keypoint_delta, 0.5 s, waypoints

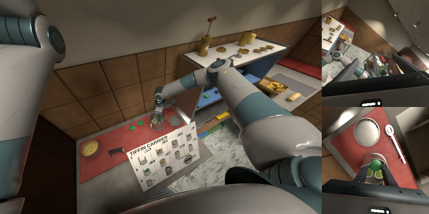R -4 700 507, 0 100 0, -20 0 -98, 46. L 10 -183 218, 97 24 2, 21 -77 -60, 128. Head -15 48. Camera 807, 0 75 67, 100 0 0

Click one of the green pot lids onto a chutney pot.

R499505500499500491503500508 L500500500501500500500500500 E498497
